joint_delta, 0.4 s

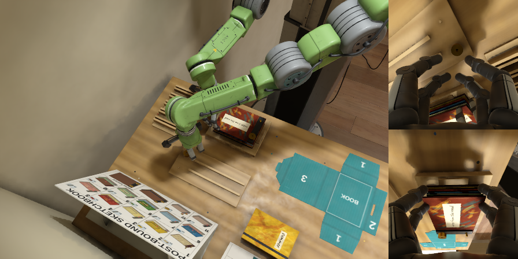R joints -6 -34 51 77 155 117 -44, 365 -105 52, -5 24 -97, -98 -22 0, 84, tips 18 -50 147, 18 50 147, -18 56 146, -18 -54 146. L joints -33 32 18 32 149 100 -107, 530 -98 50, -1 1 -100, -34 -94 -1, 37, tips 18 26 146, 18 -26 147, -18 -11 147, -18 12 147. Torso joints 842. Base. Camera 780 252 1014, -28 -36 -89, -66 75 -9

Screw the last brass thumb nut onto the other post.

R498502495498502493506501t500500500i500500500m500495501r500504500 L497553441464530436512500i500500500m500500500r500500500 B500500500
